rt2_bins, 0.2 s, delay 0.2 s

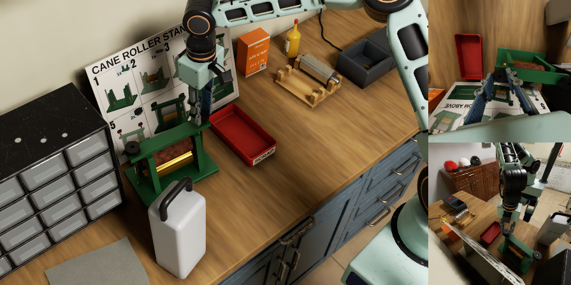R 593 76 1006, 0 0 -100, -21 98 0, 34. Base. Camera -9 615 1876, 45 -44 -77, -68 -73 1

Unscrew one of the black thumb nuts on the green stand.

0 128 128 128 128 128 128 171 128 128 128
